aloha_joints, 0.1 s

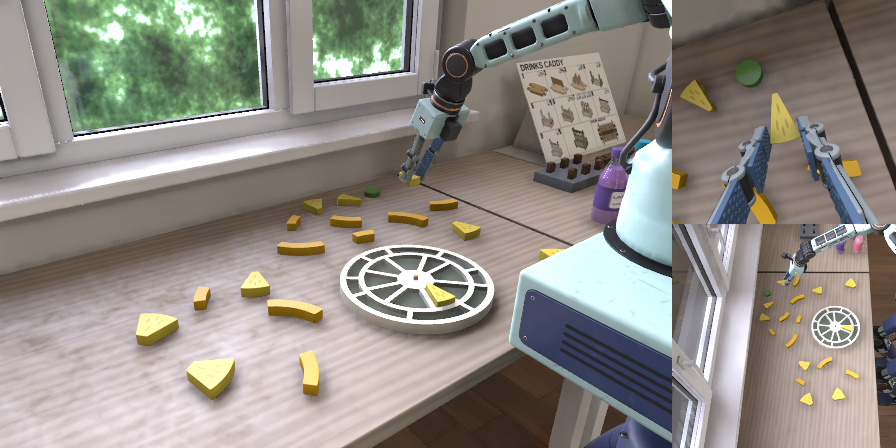R joints -118 -75 -118 82 -79 42 20, 667 -268 84, 42 -3 -90, -5 -100 1, 32. Torso joints 352. Base. Camera -126 521 466, 74 -53 -42, -58 -81 0
[-2.066, -1.302, -2.053, 1.425, -1.376, 0.736, 0.354, 0.23, 0.352, 0.000, 0.000, 0.000]

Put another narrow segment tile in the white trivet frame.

[-2.007, -1.286, -2.052, 1.496, -1.277, 0.694, 0.123, 0.20, 0.352, 0.000, 0.000, 0.000]
